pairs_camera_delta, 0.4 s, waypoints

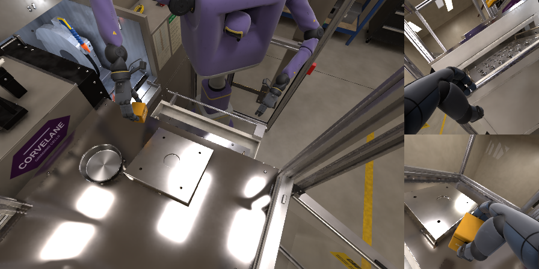R -242 -88 736, 25 60 76, -13 80 -59, 54, tips 16 6 106, 26 76 106, 7 76 106. L 320 -130 1106, -35 66 67, 38 -55 74, 36, tips 17 -15 106, 26 -66 107, 7 -66 107. Camera 2013, 4 -48 -88

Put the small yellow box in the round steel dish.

R: position x=-89 y=+88 z=-79 rotation rx=-0.5 ry=+5.7 rz=+11.0 grip=-15 thumb thumb_x=+4 thumb_y=+37 thumb_z=-9 index index_x=+0 index_y=-26 index_z=-6 middle middle_x=+0 middle_y=-15 middle_z=-2 | L: position x=+25 y=+7 z=-17 rotation rx=-0.1 ry=-3.1 rz=+4.2 grip=+1 thumb thumb_x=+0 thumb_y=+0 thumb_z=+0 index index_x=+0 index_y=+1 index_z=+0 middle middle_x=+0 middle_y=+0 middle_z=+0
